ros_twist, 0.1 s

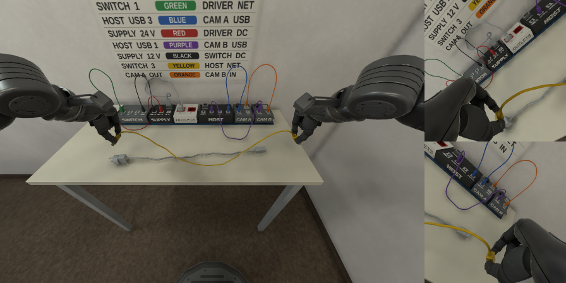R 477 -263 177, 1 -6 -100, 100 2 1, 4, tips 16 33 125, 16 59 126, 7 45 66, -10 42 58, -22 41 53. L 477 288 180, 0 7 -100, -100 -1 0, 3, tips 15 -34 125, 16 -59 126, 6 -45 65, -10 -42 59, -21 -41 53. Base. Head 0 35. Camera 159 -8 467, 72 1 -70, 0 -100 -1

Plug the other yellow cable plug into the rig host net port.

right_twist: {linear: {x: 0.010, y: 0.018, z: 0.000}, angular: {x: 0.00, y: 0.00, z: 0.00}}
right_gripper: {position: 0.000}
right_thumb: {thumb_x: 0.000, thumb_y: 0.000, thumb_z: 0.000}
right_index: {index_x: 0.000, index_y: 0.000, index_z: 0.000}
right_middle: {middle_x: 0.000, middle_y: 0.000, middle_z: 0.000}
right_ring: {ring_x: 0.000, ring_y: 0.000, ring_z: 0.000}
right_little: {little_x: 0.000, little_y: 0.000, little_z: 0.000}
left_twist: {linear: {x: 0.003, y: 0.016, z: -0.008}, angular: {x: -0.04, y: -0.03, z: -0.01}}
left_gripper: {position: 0.000}
left_thumb: {thumb_x: 0.000, thumb_y: 0.000, thumb_z: 0.000}
left_index: {index_x: 0.000, index_y: 0.000, index_z: 0.000}
left_middle: {middle_x: 0.000, middle_y: 0.000, middle_z: 0.000}
left_ring: {ring_x: 0.000, ring_y: 0.000, ring_z: 0.000}
left_little: {little_x: 0.000, little_y: 0.000, little_z: 0.000}
cmd_vel: {linear: {x: 0.097, y: 0.213}, angular: {z: 0.01}}
head: {pan: 0.00, tilt: 0.00}
